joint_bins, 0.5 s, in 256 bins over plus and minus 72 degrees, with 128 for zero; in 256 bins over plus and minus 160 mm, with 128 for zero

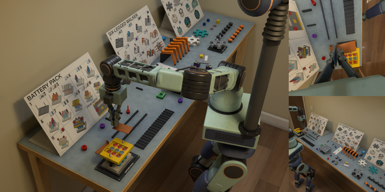R joints -77 64 -84 104 66 79 76, 465 201 148, 0 -1 -100, -99 17 0, 2. Torso joints 405. Base. Camera 46 1272 1173, 21 -76 -61, -96 -27 1

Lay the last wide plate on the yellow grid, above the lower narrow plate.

124 135 133 118 134 129 151 0 128 128 128 128
